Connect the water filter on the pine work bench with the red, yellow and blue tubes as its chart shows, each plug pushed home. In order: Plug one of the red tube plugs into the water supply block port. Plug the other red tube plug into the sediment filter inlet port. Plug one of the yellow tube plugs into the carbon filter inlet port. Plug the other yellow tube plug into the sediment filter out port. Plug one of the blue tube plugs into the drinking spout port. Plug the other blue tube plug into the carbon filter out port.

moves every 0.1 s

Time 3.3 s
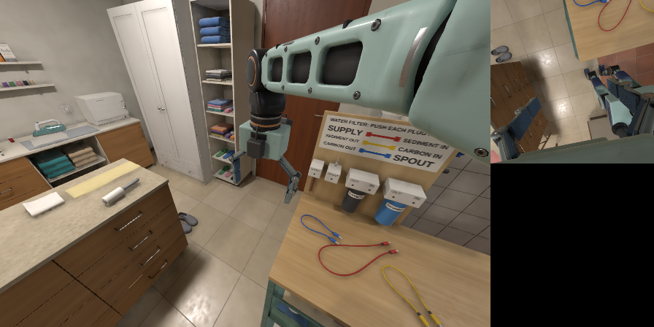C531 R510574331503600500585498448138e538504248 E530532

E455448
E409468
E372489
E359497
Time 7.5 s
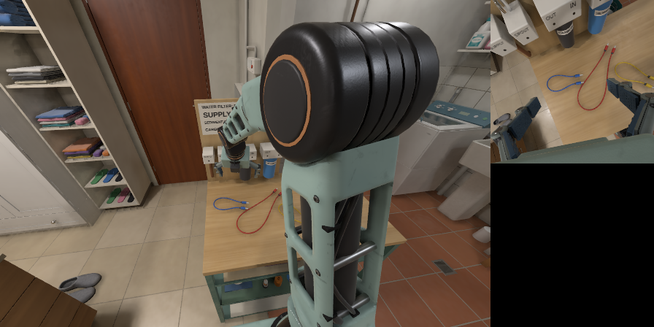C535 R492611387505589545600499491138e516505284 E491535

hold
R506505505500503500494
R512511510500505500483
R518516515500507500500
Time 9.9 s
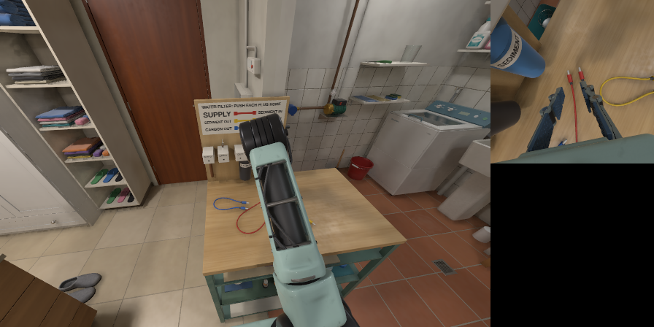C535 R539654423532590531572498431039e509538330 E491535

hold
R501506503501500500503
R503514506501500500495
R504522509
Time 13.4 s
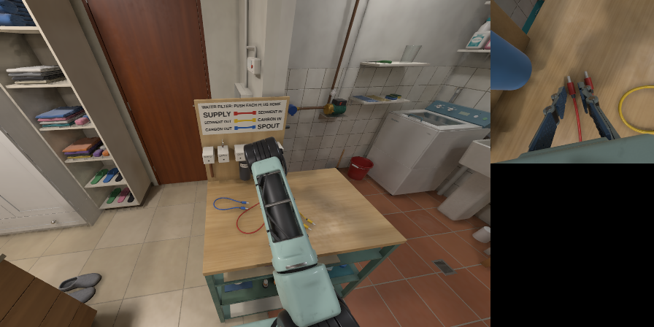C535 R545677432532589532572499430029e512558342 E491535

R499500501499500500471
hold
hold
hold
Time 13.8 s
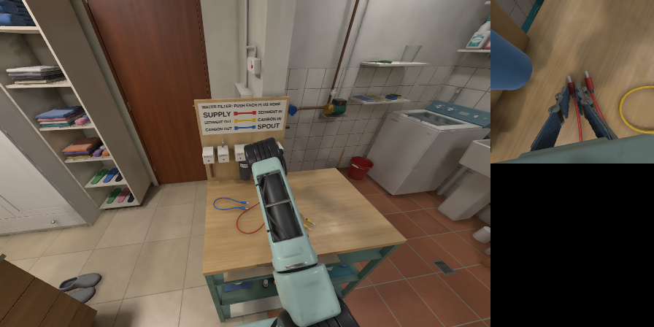C535 R544678432532589531572498430014e512558342 E491535

hold
hold
R499491499501499500500
R498481497501498500500
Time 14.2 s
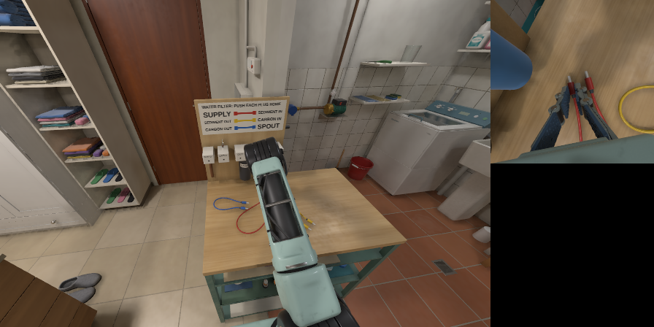C535 R544676431532589532572499431013e512557341 E491535

R497471494500497500500
R496467493499496500500
R495466493499496500500
R494468493500496500500
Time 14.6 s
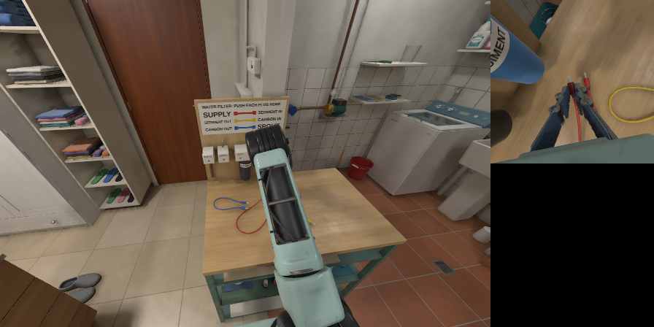C535 R543662429530589534576499435013e513545336 E491535

R491471492500494500500
R487472492500492500500
R483471492499491500500
R480471492499491500500
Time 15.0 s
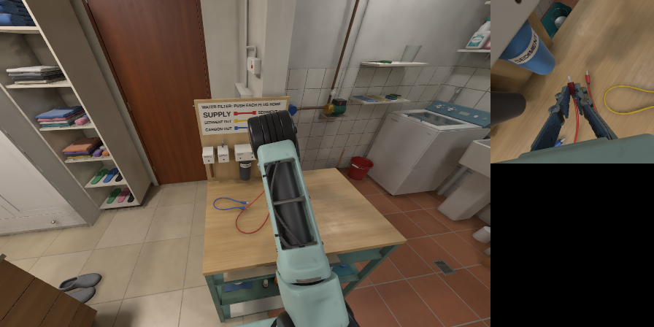C535 R537650425526589537583499444013e514534328 E491535

R477472491500491500500
R473475490500491500500
R470477491499491500500
R469479492499491500500
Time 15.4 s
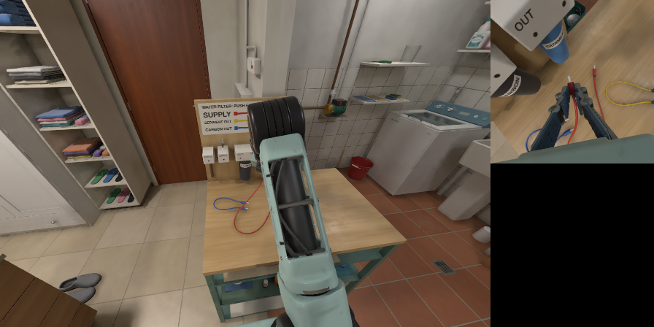C535 R526638421521589541590499456013e513526320 E491535

R468480491500491500500
R468481490500492500500
R469483491500492500500
R469486494499491500500
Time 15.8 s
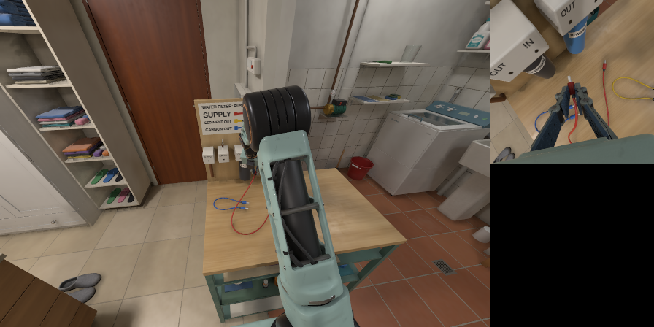C535 R512630417516589543595499468013e511521313 E491535

R469490495499491500500
R469492495500492500500
R467492494500492500500
R466491494500492500500
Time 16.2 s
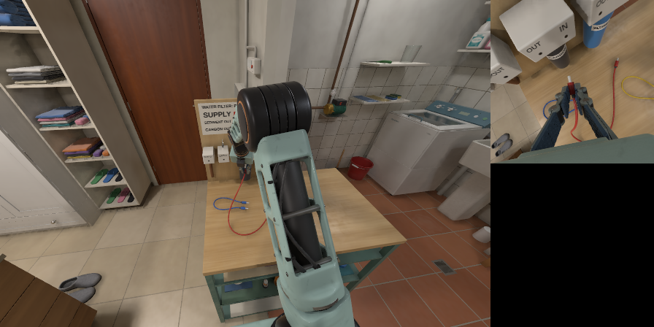C535 R498626415511589544598498480013e509519310 E491535

R465491495500492500500
R465492495500492501500
R463494496500492501500
R464496497500492500500
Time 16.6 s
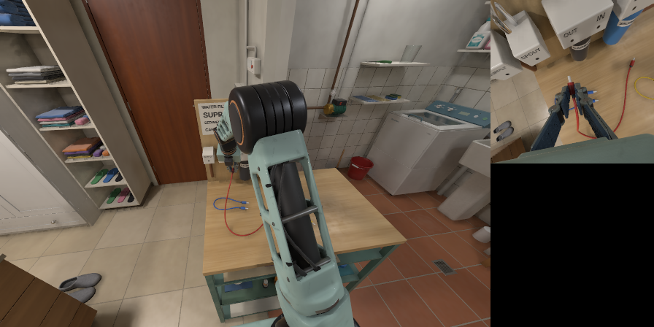C535 R482622413505589545600499492013e506519308 E491535

R463497498500492500500
R463497499500492500500
R464498501500493500500
R465499504500493501500
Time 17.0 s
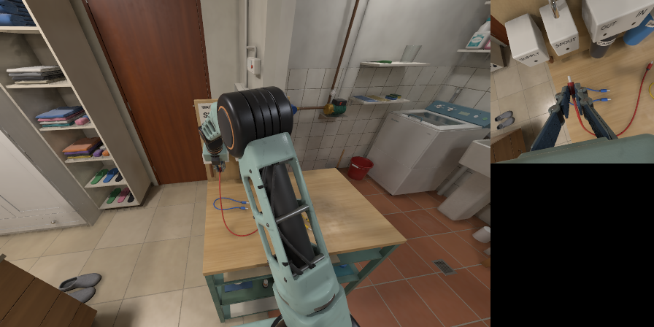C535 R466621412500589545600498504013e502521309 E491535

R467501508500494501500
R469503510500495500500
R474503509501497500500
R482501506501498500500
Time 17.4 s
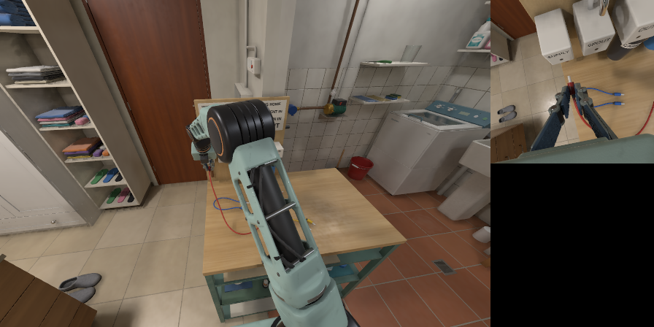C535 R453622416497589545599498511013e497527314 E491535

R492500503
hold
hold
R500499500
hold
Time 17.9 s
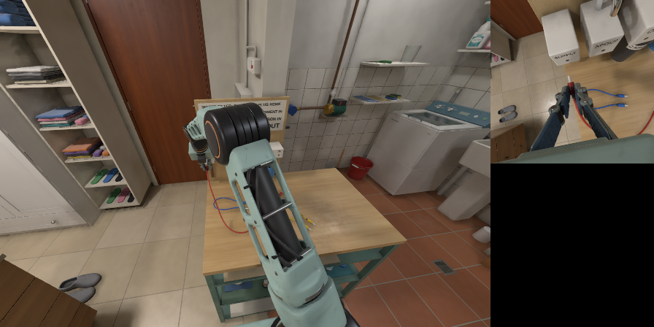C535 R451622417496589546599498512013e496528314 E491535

hold
hold
R500500503
R500500507
R500500510
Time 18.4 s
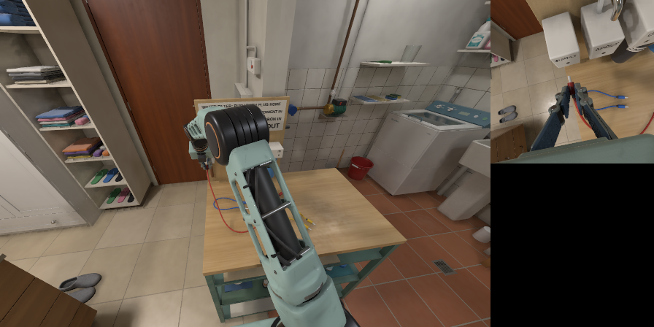C535 R451622419496589546599498512013e496529315 E491535

R501500511499500500500
R501500512
R501500512500500501500
R500500509
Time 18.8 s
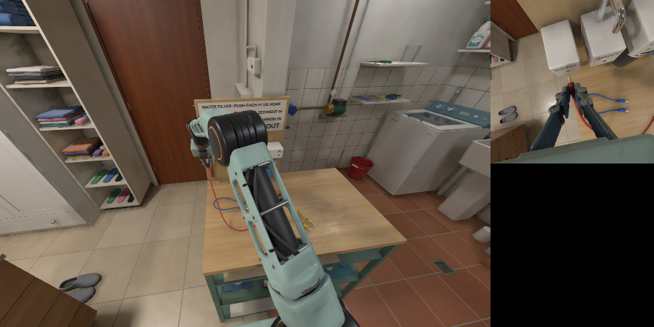C535 R451622424496589545599499512013e496532319 E491535

R500499507
hold
R500500502
hold
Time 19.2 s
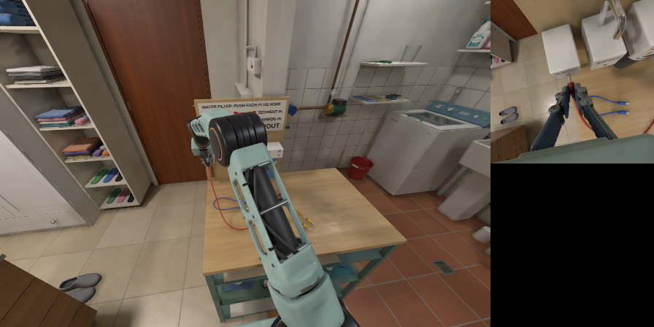C535 R451622425496589545599499512013e496533320 E491535

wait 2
R500501501
R500501502
R500501502
R499500502
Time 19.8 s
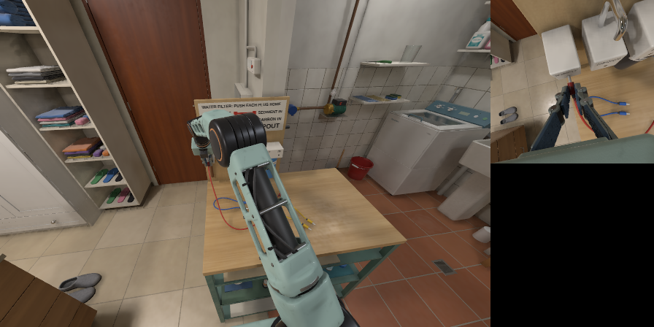C535 R451622426496589545599499512013e496534321 E491535

R499500502
R500500502
R500500502
R500500503
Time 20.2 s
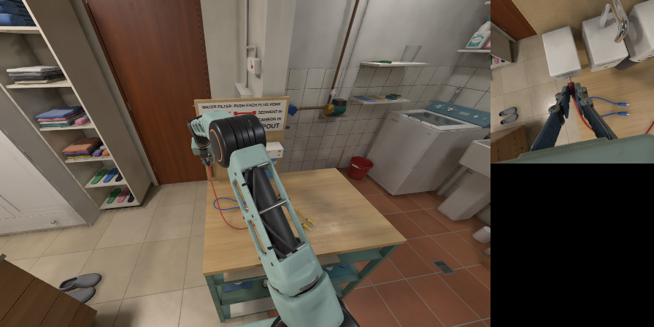C535 R451622427496589545599499512013e495535322 E491535

R499501504
R499501504
R499501504
R499501505500500500500
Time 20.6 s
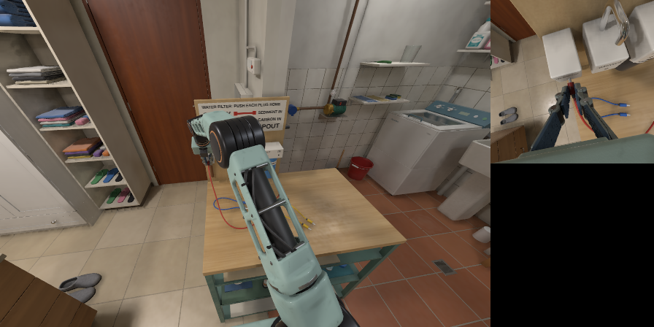C535 R451622428496589545599499512013e495536323 E491535

R499501506
R499501505
R499501505
R499501507
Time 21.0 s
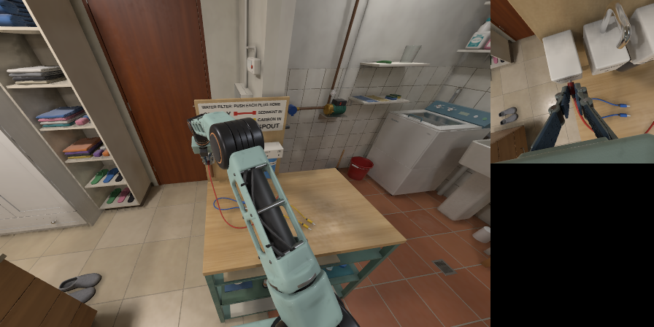C535 R450622429496590544599499511013e495537324 E491535

R500501500
hold
hold
hold
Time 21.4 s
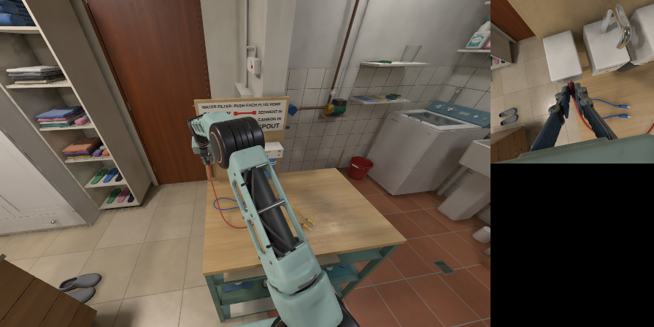C535 R450622429496589545599499512013e495537323 E491535

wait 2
R500500500
R500501501
R500501502
R500501503
R500501504
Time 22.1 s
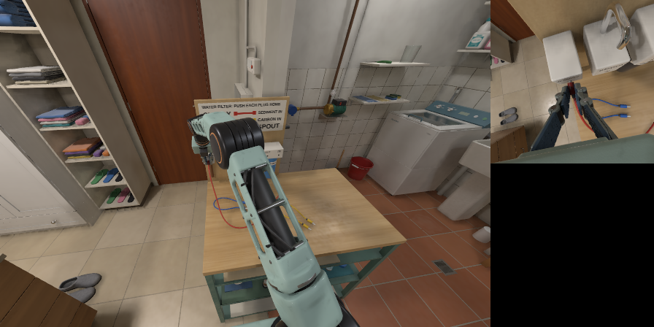C535 R450622429496590544599499512013e495537324 E491535

hold
R499501505
R499501506
R499501507
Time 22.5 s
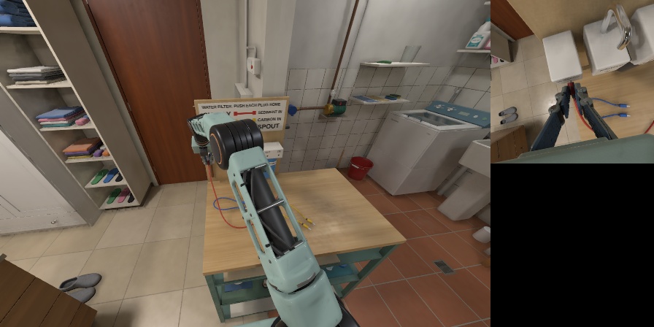C535 R450622430496590544599499511013e495538325 E491535

R499501508
R499500509
R499500509
R499500508
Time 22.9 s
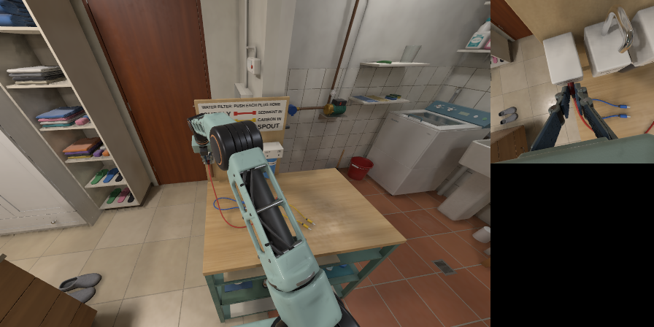C535 R450622430496590544599499512013e495539325 E491535

hold
hold
hold
R500500504
R500500503
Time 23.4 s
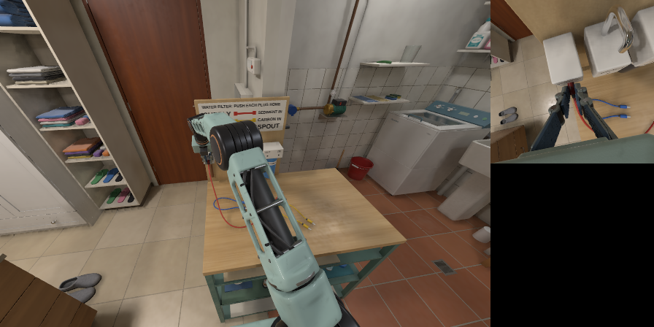C535 R450622430496590544599499512013e495539325 E491535

R501500501
R501500500
R501500499
R501500498
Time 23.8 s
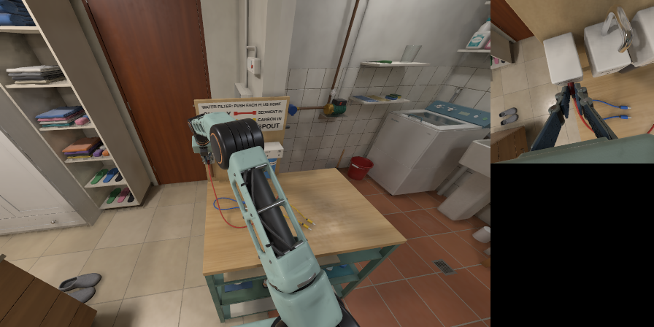C535 R450622430496589545599499512013e495538324 E491535

hold
hold
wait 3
R501500498500500500519
R501499499
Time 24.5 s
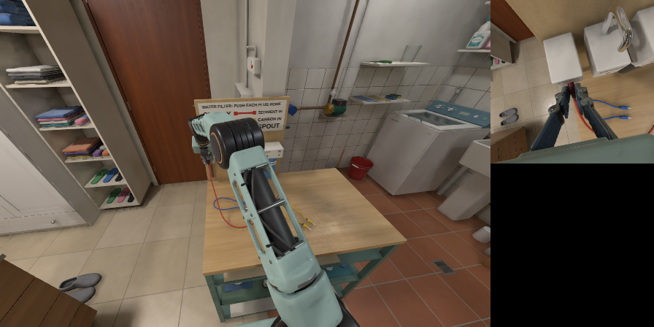C535 R450622430495589545599499512018e495537324 E491535

R501495497
R500488495
R501478489
R502471486
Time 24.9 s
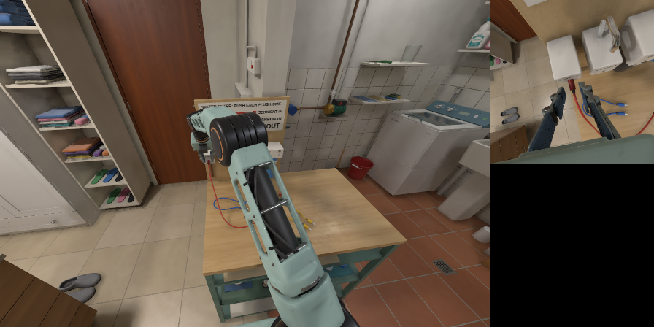C535 R451615426495589545599499512033e496534321 E491535

R502481490
hold
R500502500499500499500
hold
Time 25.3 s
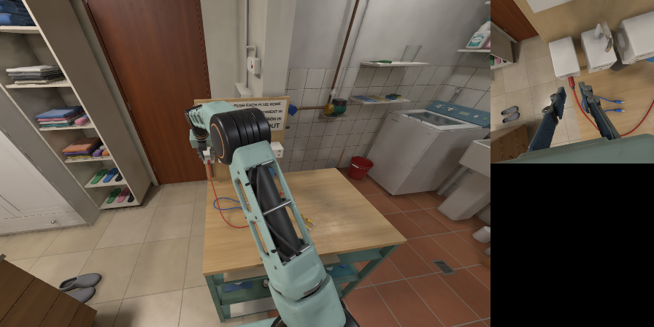C535 R451612425496589545599499512033e497531318 E491535

hold
R507498496500502500500
R515497491500504500505
R524494484500506500500
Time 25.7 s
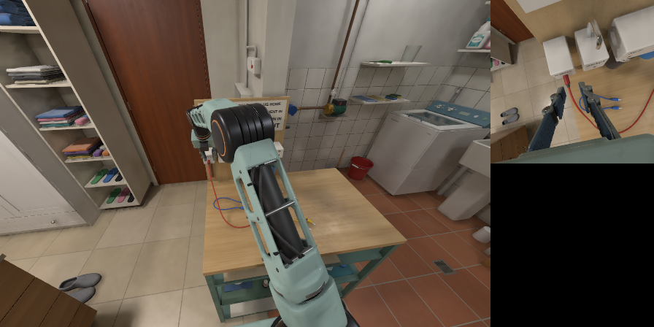C535 R456611422498589545600499508035e498528316 E491535

R530493480500507500500
R532494481500508500500
R533496483500508500500
R533498487499508500500
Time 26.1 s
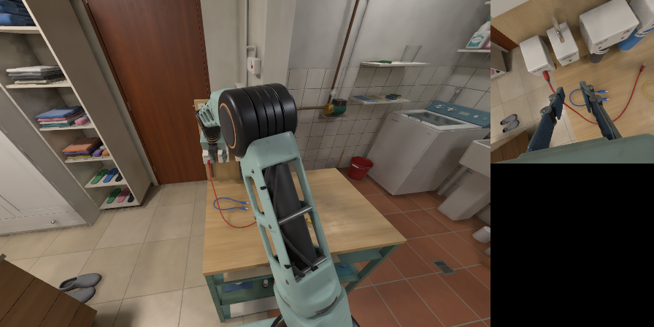C535 R470609414502589546600499496038e503519307 E491535

R533499490499508500500
R534502493499508499503
R534503495500507499503
R534505496500507500503
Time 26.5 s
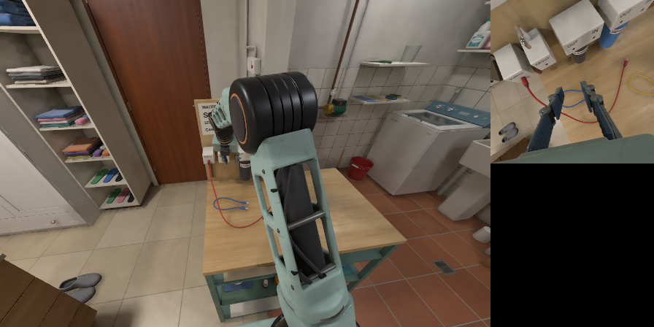C535 R484610411508589545599499485041e508515303 E491535

R534505496499507500496
R535507495499508499500
R534508495500507499500
R535510496500507500500
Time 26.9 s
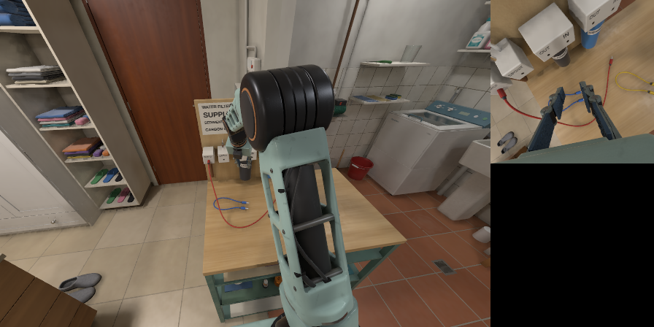C535 R499613409513589544597499475037e511513301 E491535

R535513497500507500500
R535515498500507500500
R533515498500507500500
R535517498500508500504
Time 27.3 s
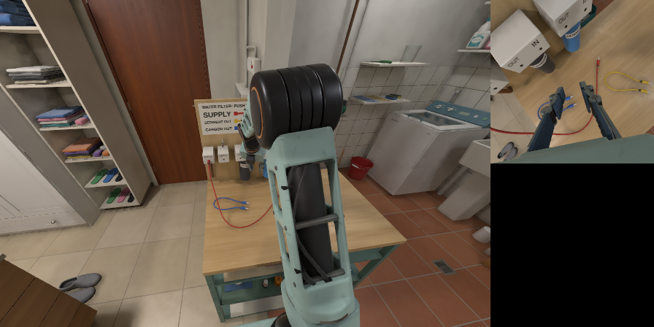C535 R515619408517589542593499464037e514513302 E491535

R536519498500507500500
R535519500500507499500
R534519501500507499497
R526517501499505500500
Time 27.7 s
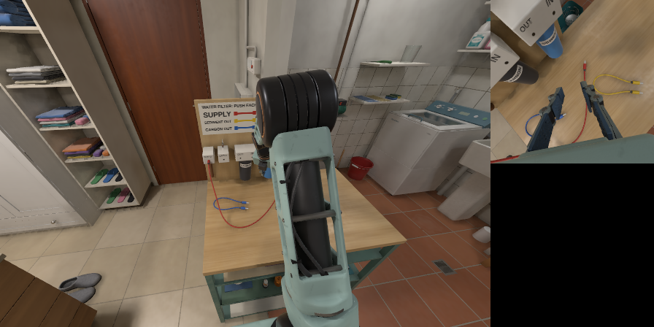C535 R530628408522589540589499455038e516515306 E491535

R518512500500504500500
R509506500
hold
hold
hold
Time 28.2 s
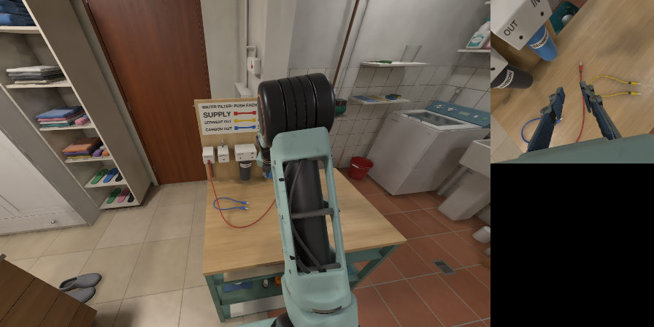C535 R533630408523589539588499452038e516516308 E491535

hold
hold
R503506502500501500500
R507513505500503500503
R511521507500506500500
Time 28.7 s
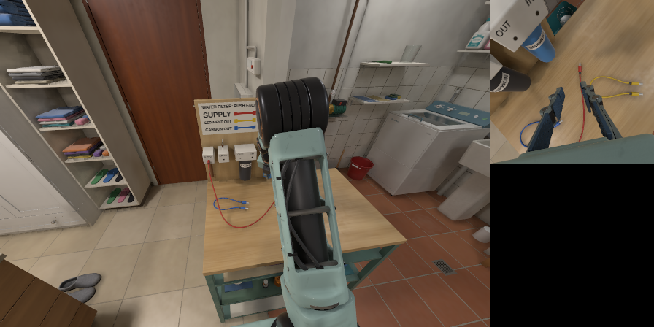C535 R535634410524589538586499449041e516518310 E491535

R512526508500507500500
R512528509500507500495
R514529509500507500494
R514529509500507500500
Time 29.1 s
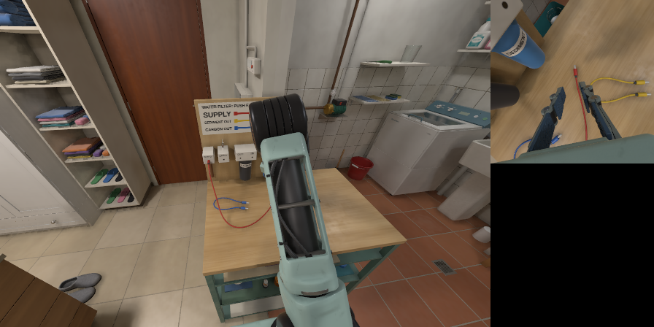C535 R541646413528589535580498440035e514526320 E491535

R512528509500507500500
R511527510501507500500
R511528510501507500500
R511528510500505500500
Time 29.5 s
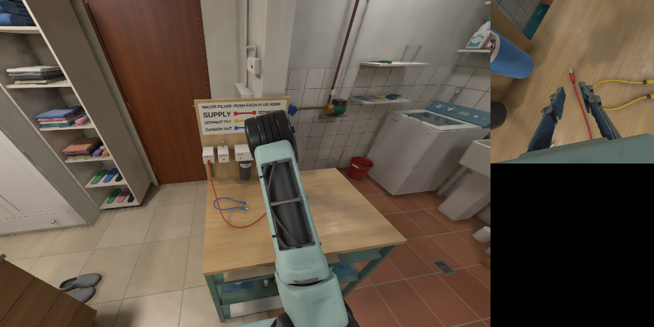C535 R546659418531589532573498432035e512536329 E491535

R510527510500503500503
R509527509501501500503
R508526509501500500497
R507520508
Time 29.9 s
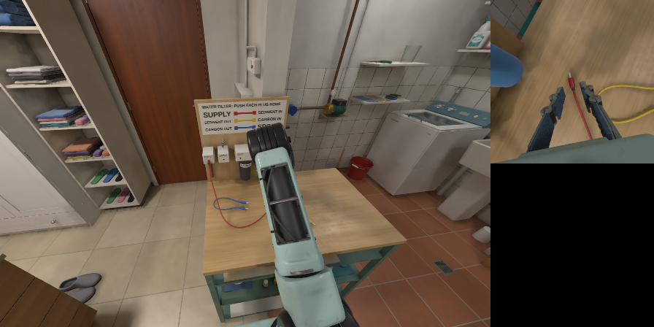C535 R550670422532589532572499431034e514545336 E491535

R505515505
R502507502
hold
hold
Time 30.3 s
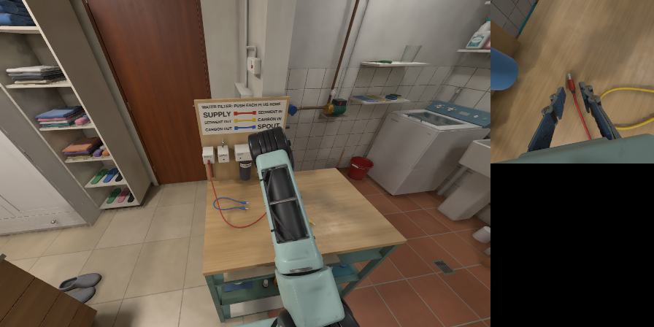C535 R551673423532589532572499431034e514549338 E491535

hold
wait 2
R502506503
R503511505
R503511504
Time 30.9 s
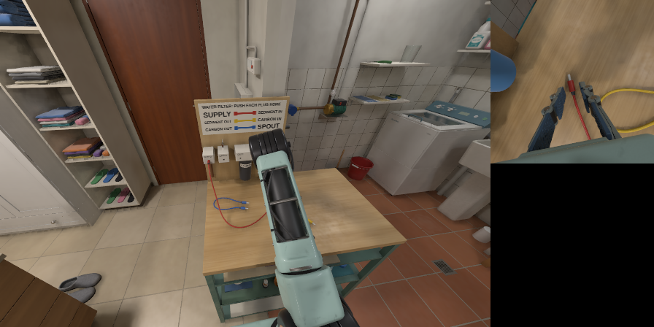C535 R551675424532589532572499431034e515551339 E491535

R502507503500500500494
R501505501
R501503501
R500501501
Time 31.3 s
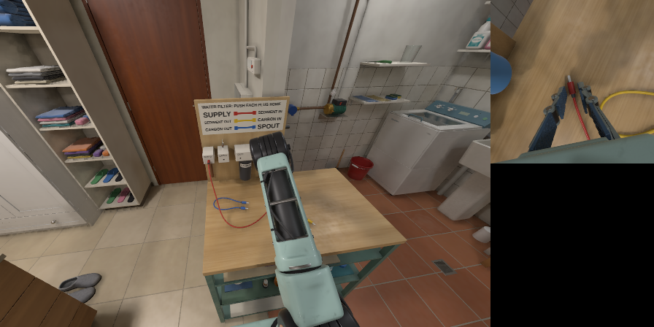C535 R552678425532589532572499431028e516553340 E491535

R500501500500500500472
hold
R500500500
hold
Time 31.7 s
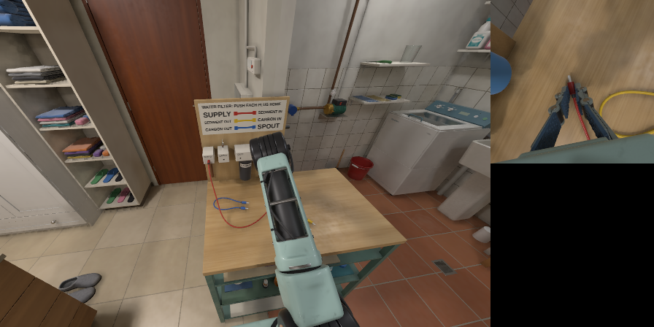C535 R552678425532589532572498431014e515553341 E491535

hold
hold
hold
hold
R500492499500498500500
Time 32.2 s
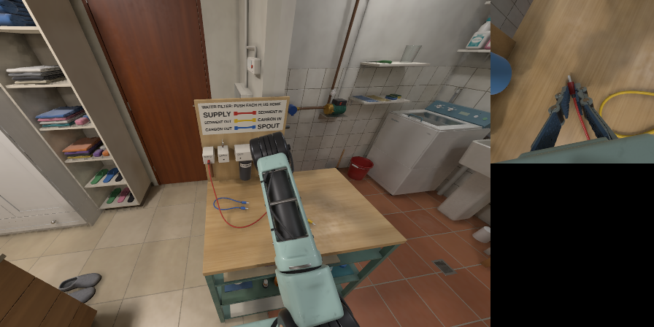C535 R552678425532589532573498431014e516553340 E491535

R499484498500496500500
R499475497500495500500
R500471497500494499500
R500469498500493500500
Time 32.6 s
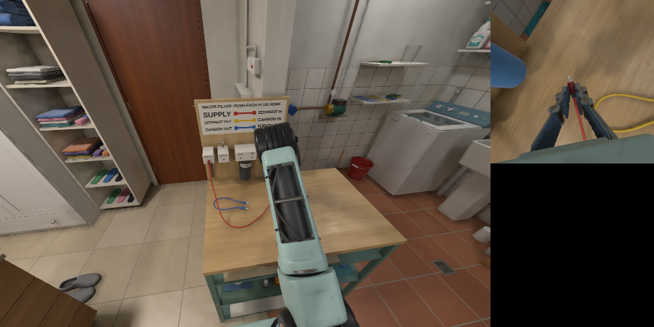C535 R552666424530589535578498438014e518545336 E491535

R500470499500492500500
R500471500500490500500
R499470501500488500500
R499471502499487500500
